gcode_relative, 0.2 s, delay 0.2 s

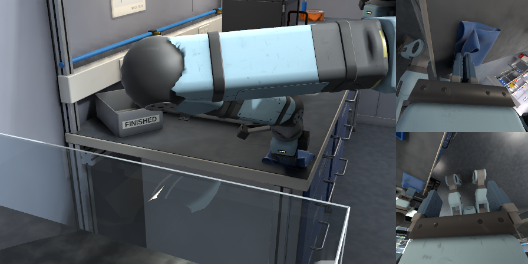R 510 -19 250, 0 0 -100, 0 -100 0, 94. L 400 306 26, 34 -34 -88, 63 -61 48, 4. Camera -410 851 499, 86 -33 -39, -36 -93 0

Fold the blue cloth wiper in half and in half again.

T1 G91 G1 X0.0 Y0.2 Z0.0
T2 G91 G1 X0.3 Y0.4 Z-0.5 A8.4 B8.2 C0.9 S30.2
